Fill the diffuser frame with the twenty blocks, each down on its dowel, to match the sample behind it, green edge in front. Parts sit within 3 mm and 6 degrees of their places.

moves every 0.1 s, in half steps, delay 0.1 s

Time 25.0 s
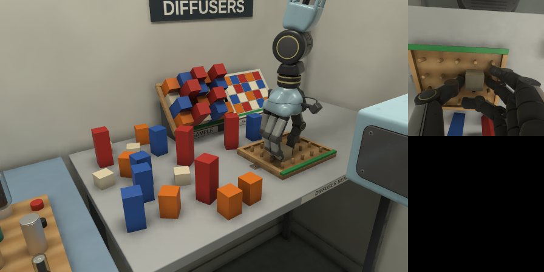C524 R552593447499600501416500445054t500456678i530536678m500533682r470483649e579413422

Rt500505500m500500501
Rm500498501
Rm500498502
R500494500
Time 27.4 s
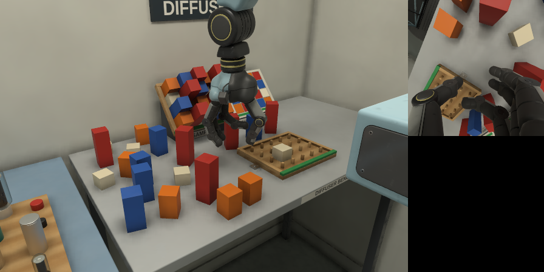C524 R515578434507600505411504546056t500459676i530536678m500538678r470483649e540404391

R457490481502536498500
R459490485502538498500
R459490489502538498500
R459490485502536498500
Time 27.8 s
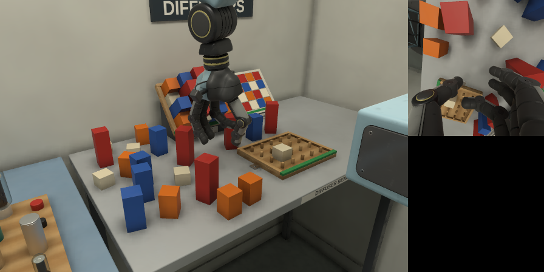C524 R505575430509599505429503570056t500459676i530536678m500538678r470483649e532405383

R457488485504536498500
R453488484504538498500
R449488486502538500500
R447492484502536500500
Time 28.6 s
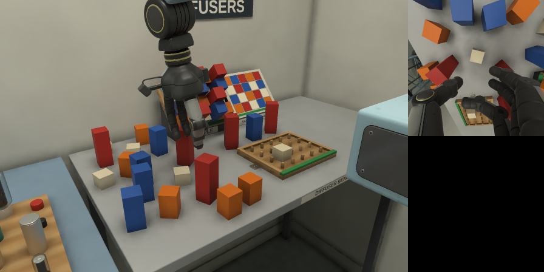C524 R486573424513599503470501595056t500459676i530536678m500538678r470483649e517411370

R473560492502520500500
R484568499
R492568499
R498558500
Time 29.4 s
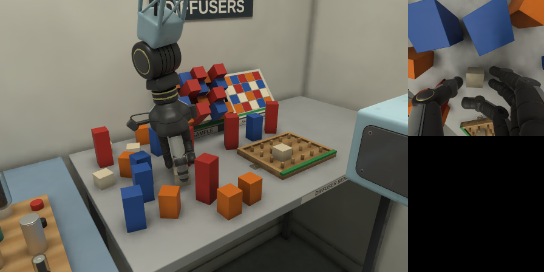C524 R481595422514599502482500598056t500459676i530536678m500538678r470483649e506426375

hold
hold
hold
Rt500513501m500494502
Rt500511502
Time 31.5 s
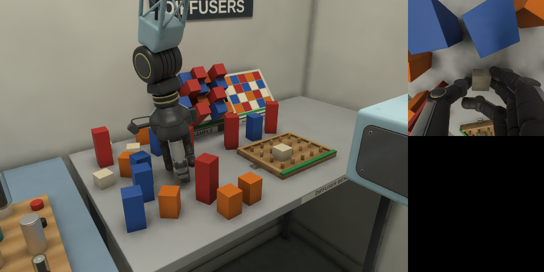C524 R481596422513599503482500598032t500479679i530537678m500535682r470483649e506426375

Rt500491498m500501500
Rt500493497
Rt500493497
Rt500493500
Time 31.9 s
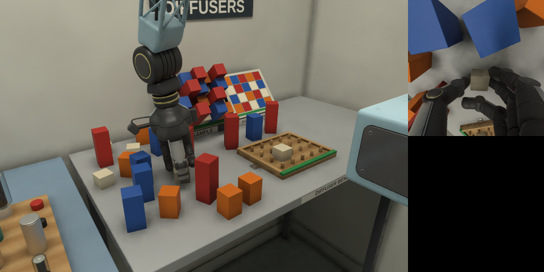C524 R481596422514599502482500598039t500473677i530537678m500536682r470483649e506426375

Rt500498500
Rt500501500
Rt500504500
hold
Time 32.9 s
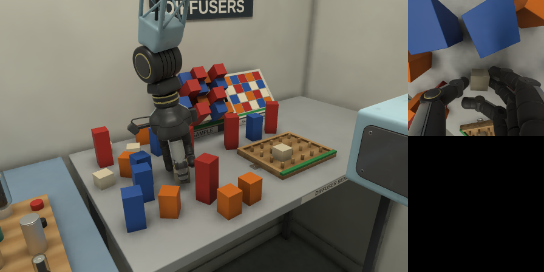C524 R481596422514599502482500598035t500473676i530537678m500532682r470483649e506426375

Rt500503499m500490497
Rt500505498m500489497
Rt500507497
Rt500509496
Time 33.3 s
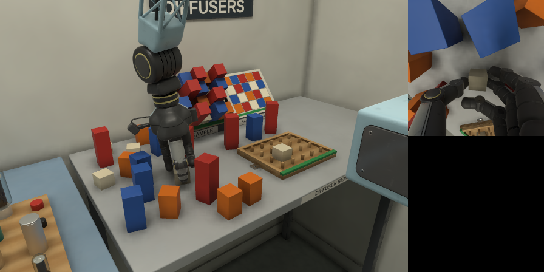C524 R481596422514599502482500598033t500473676i530537678m500530681r470483649e506426375

Rt500511496
Rt500511496
hold
hold
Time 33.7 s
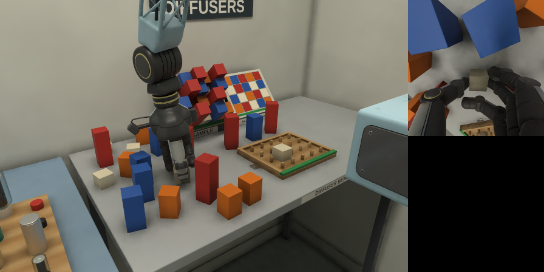C524 R481596422514599502482500598032t500476675i530537678m500531681r470483649e506426375

R502490500
R502478500
R500464500
R500454500
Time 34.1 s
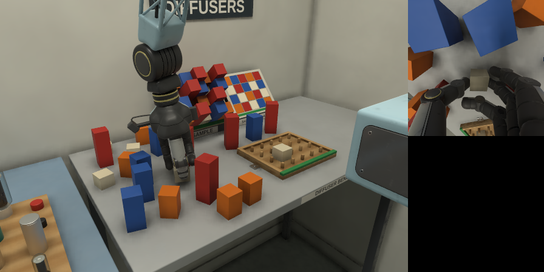C524 R481593422513599502482500598032t500476675i530537678m500532681r470483649e507423374

R502438502
R506424504500498500500
R515424509500496500500
R527436512500494498500
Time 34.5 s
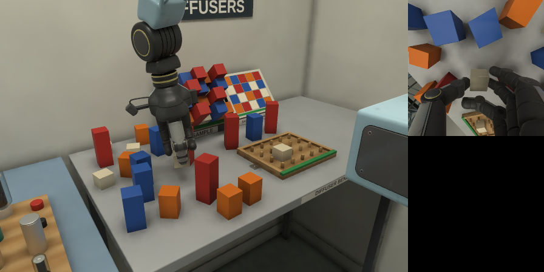C524 R482580423513599503481500598032t500476675i530537678m500532681r470483649e514413370

R541456519500494498500
R552472524500494500500
R572490532500494500500
R584500535500492500500
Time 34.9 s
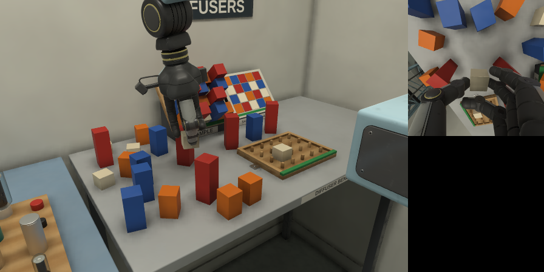C524 R491571427513599504476500597032t500476675i530537678m500532681r470483649e522407372

R594508535500490500500
R597510538500488500500
R600512536500488500500
R598514536502488500500
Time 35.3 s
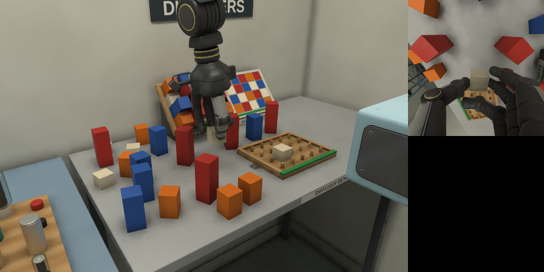C524 R510573434512599505469500595032t500477675i530537678m500532681r470483649e531404381

R597516538502486500500
R599516542500486500500
R599516542500488500500
R599518538500488500500
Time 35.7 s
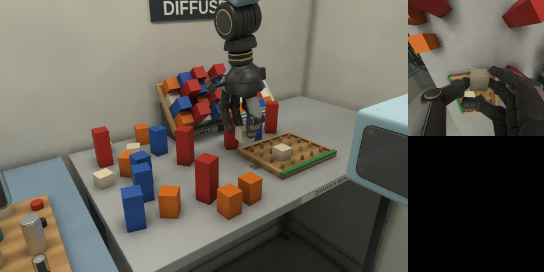C524 R530576442511599506460499592032t500477675i530537678m500532681r470483649e541404391

R600516536502488500500
R601514538502488500500
R599510540502488500500
R599510540500488500500
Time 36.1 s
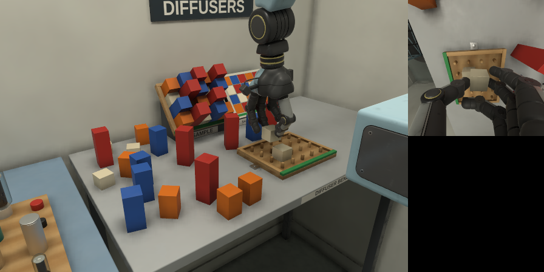C524 R551580450510599508452498588032t500477675i530537678m500532681r470483649e553404402

R595512542500490502500
R591512541500492502500
R577510538502494500500
R560508529502494500500
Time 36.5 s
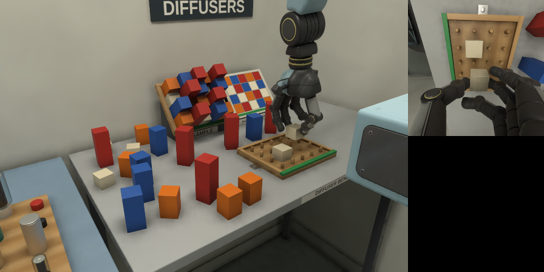C524 R570582459509599508446498584032t500477675i530537678m500532681r470483649e567406411

R543510519
R533514513500498500500
R519520508
R506522502
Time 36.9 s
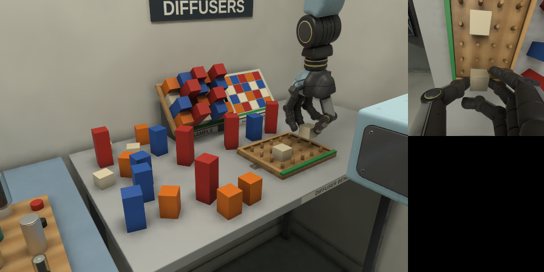C524 R578585462509599509444497583032t500477675i530537678m500532681r470483649e573408415

R500514500
hold
hold
R502502498502500500500
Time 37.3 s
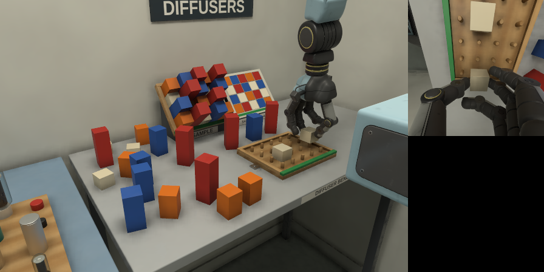C524 R579587463509599509444497583032t500477675i530537678m500532681r470483649e572410417

R504504496
R506506494504498500500
R506506496504498502500
hold
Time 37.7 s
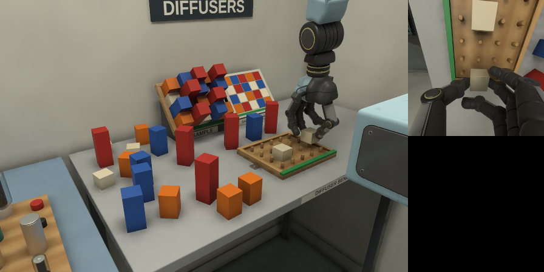C524 R580588462508599511444496582032t500477675i530537678m500532681r470483649e573410417

hold
hold
hold
R498500498500502498500
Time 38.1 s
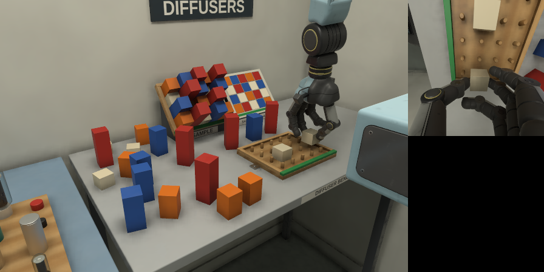C524 R580588462508599511443495582032t500477675i530537678m500532681r470483649e573410417

R496502498502502496500
R496508498
R498514500
R502520502
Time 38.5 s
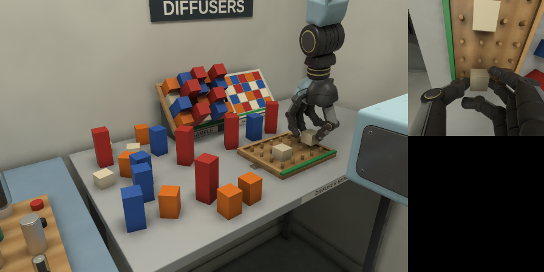C524 R579589461509599512444495583032t500477675i530537678m500532681r470483649e569411417

R500522500
R500518498
R500510500
R502504500
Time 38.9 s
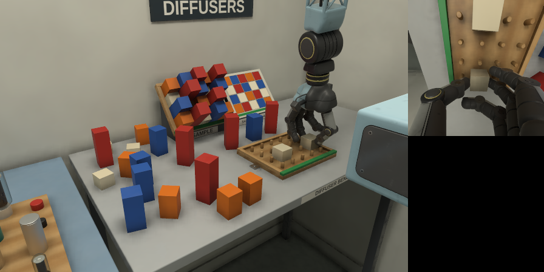C524 R579593462509599512444495583032t500477675i530537678m500532681r470483649e568414420

R500504500
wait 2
Rt500486500m500507500
Rt500487500m500510500
Rt500488499m500510500
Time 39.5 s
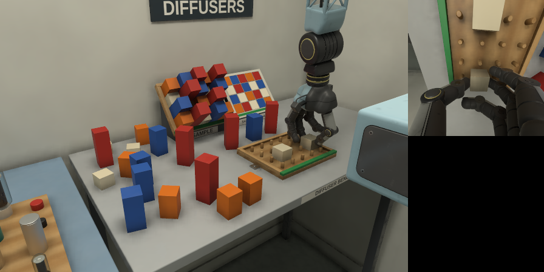C524 R579594462509599513444495583041t500472674i530537678m500537681r470483649e568414420

Rt500485500m500504500
Rt500482501m500501501
Rt500478502m500499501
Rt500475503m500497502
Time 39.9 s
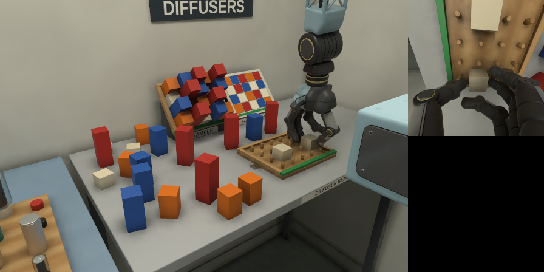C524 R579593462509599513444494583046t500468672i530537678m500537681r470483649e568414420

Rt500475503
Rt500488503m500499500
Rt500506501m500503498
Rt500513500m500506498
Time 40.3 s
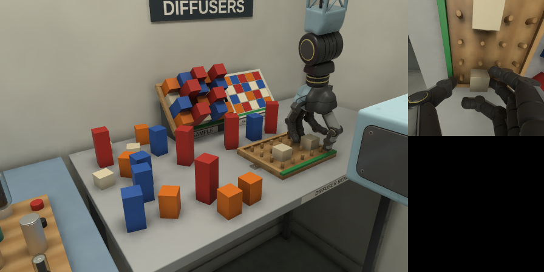C524 R579594462509599512444495583066t500447676i530537678m500536682r470483649e568415420

Rt500513500m500506498
R500498500m500502498
R498490500t500507499m500499498
R498480500t500509499m500496500
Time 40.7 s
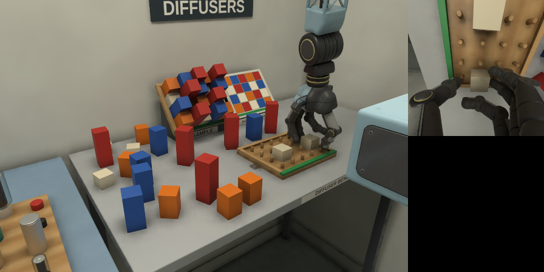C524 R579593462509599512444495583059t500458676i530537678m500540679r470483649e568414419

R500464500t500507499m500497501
R502450500t500501500m500499500
R500434498t500496501
R496424498m500501499
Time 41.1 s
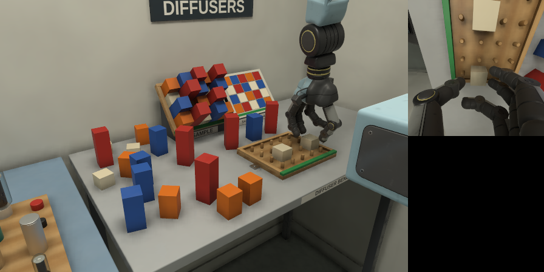C524 R579585462509599513444495583050t500464675i530537678m500537679r470483649e571407413

R482424495498498500500
R469434492m500501499
R449452486
R433466483498498498500t500499500
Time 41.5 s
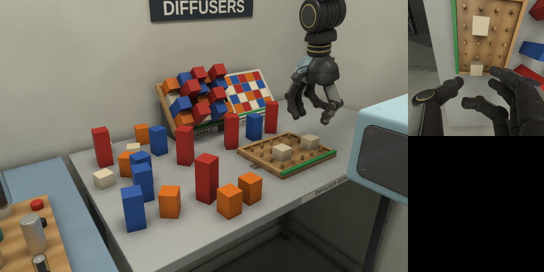C524 R575571460509599512443495582054t500460676i530537678m500538678r470483649e571397401

R418484477498496498500
R406496475
R400504472500496500500
R398502474
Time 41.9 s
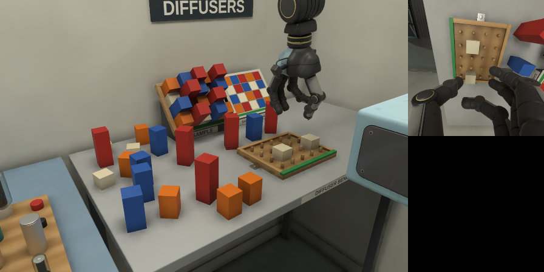C524 R558568455510599512442496581055t500460676i530537678m500538678r470483649e560397395

R396498472498496500500
R392496469498496500500
R392500469
R394502470500496500500
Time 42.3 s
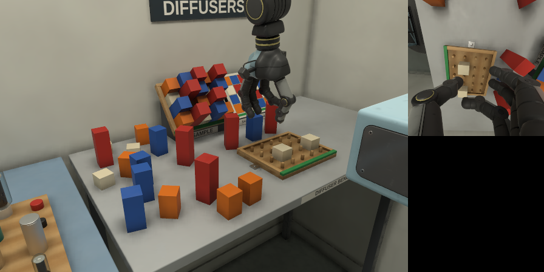C524 R536568449510599511440497580055t500460676i530537678m500538678r470483649e548398388

R398502472498496500500
R398500474498494500500
R398502474
R396504470500496500500
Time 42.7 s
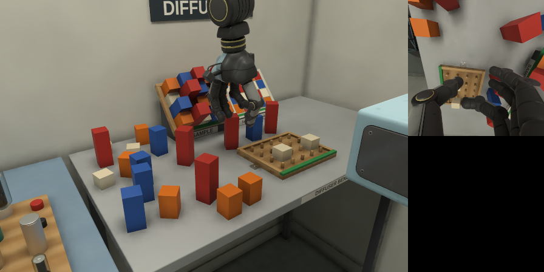C524 R515568444510599511437498578055t500460676i530537678m500538678r470483649e537401383

R394504468500496500500
R392502469500494500500
R394502470
R396502470498496502500
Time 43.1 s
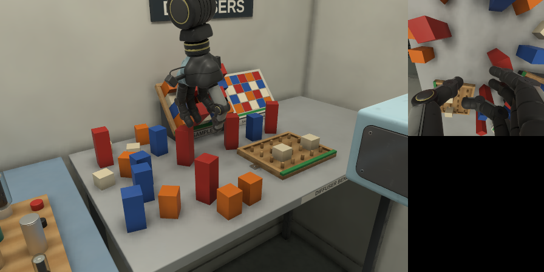C524 R493569438510599511435499576055t500460676i530537678m500538678r470483649e527406378

R396500472498496502500
R396498476498496500500
R394498474500496500500
R394500472500496500500
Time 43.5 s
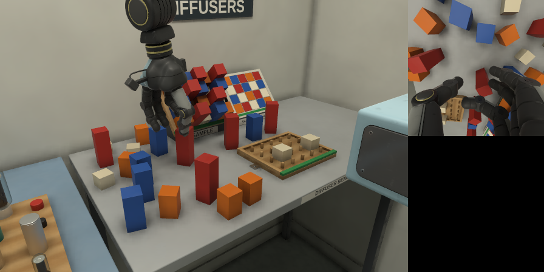C524 R471569432511599510433500574055t500460676i530537678m500538678r470483649e518412375

R394500470500496502500
R396500470500496502500
R400504470500496500500
R404508470500496500500
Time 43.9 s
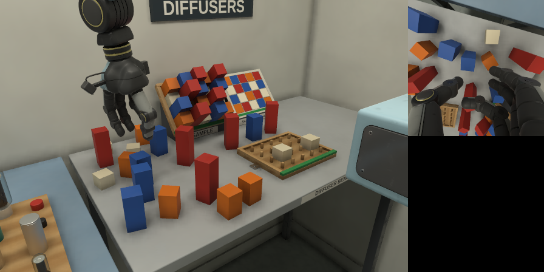C524 R450569426510599510431500572055t500460676i530537678m500538678r470483649e509420371

R416520475
R431534479500498502500
R451554486
R467570491500498502500
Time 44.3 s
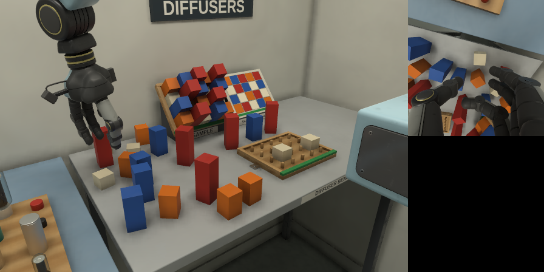C524 R433574421510599510430500571055t500460676i530537678m500538678r470483649e500430370

R484576497
R496574500
R502560500
R502546500
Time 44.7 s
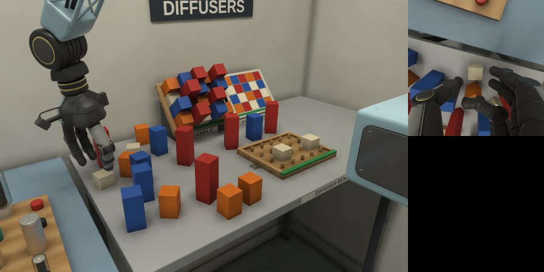C524 R430589420510599510429501571055t500460676i530537678m500538678r470483649e495441372

R500532500
R502524498
R500514498500500500500
hold
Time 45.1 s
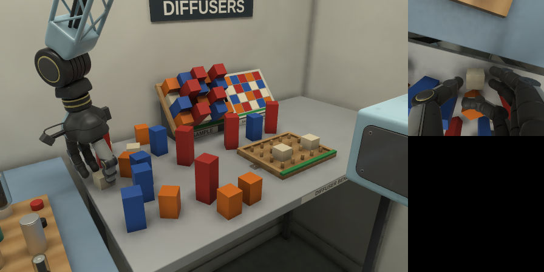C524 R430595420510599510429500571055t500460676i530537678m500538678r470483649e493444372

R500500500
hold
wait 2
R504502500
R506502500
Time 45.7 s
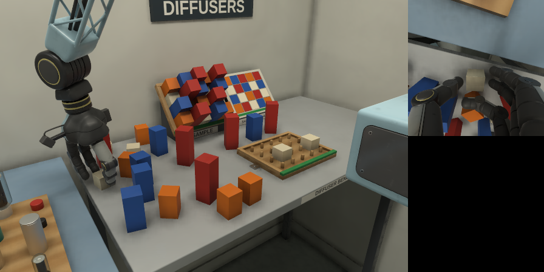C524 R430596420510599510429500571055t500460676i530537678m500538678r470483649e493444372

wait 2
R500500500
hold
Rt500511500m500491500
Rm500492500
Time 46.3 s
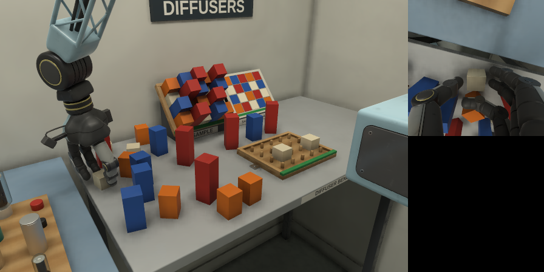C524 R431596420510599510429500571052t500461676i530537678m500537678r470483649e493444372

Rt500510500m500492500
Rm500492500
Rt500503500m500493500
Rt500504500m500491500
Rt500506500m500490499
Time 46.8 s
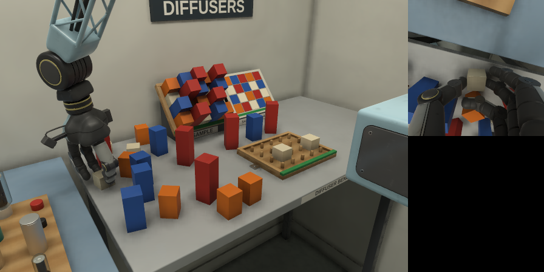C524 R431596420510599510429500571036t500469676i530537678m500529679r470483649e493444372

Rt500508499m500489498
Rt500509498m500487496
Rt500511497
Rt500511496
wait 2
R500490502
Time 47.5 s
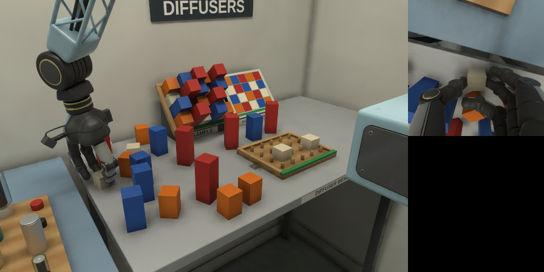C524 R431596420510599510429500571034t500471676i530537678m500529679r470483649e493444372

R500478502
R500462502
R500450502
R500434500
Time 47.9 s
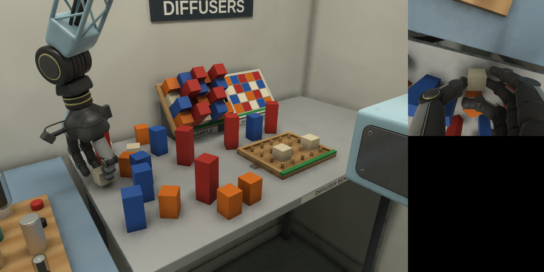C524 R431591420510599510429500571034t500471676i530537678m500529679r470483649e495440372

R502424496
R510416499500502500500
R524418506
R543430517
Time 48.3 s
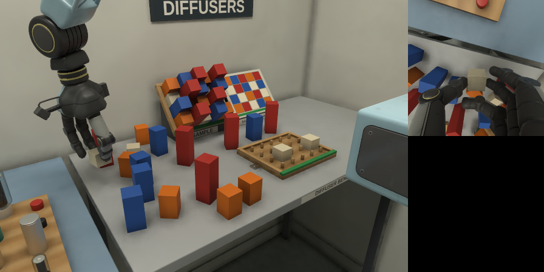C524 R432575420510599510430500571034t500472676i530537678m500529679r470483649e502428369

R560446523500502498500
R578464530498504498500
R592478533498506500500
R602490536
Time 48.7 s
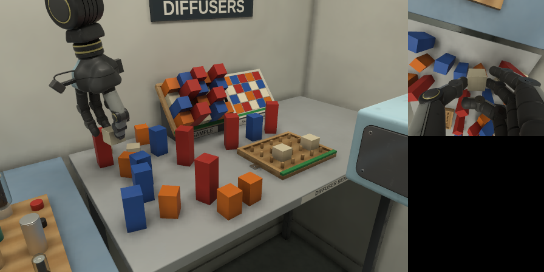C524 R445565425510599509431500572034t500472676i530537678m500529679r470483649e511418371

R606496534500504500500
R606500532500504498500
R608500534500506498500
R607498538500506498500
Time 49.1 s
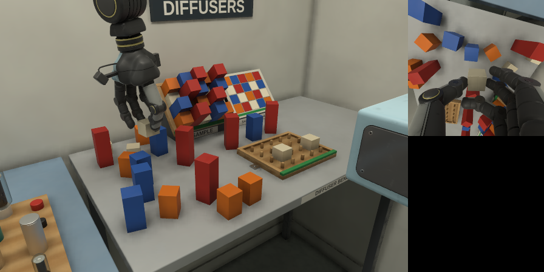C524 R467565432510599509433500574034t500472676i530537678m500529679r470483649e521410375

R607494538
R607496537500504498500
R606498534500506500500
R604500534498506500500
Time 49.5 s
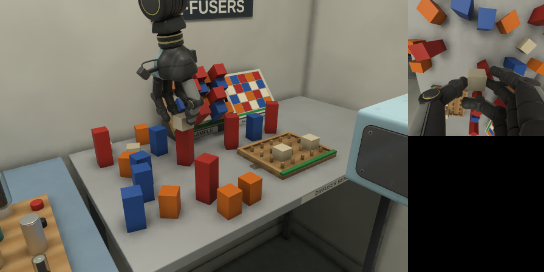C524 R489564439511599509436500577034t500472676i530537678m500529679r470483649e530404380

R603498536498506500500
R603498536500506498500
R602496534500506498500
R602496534
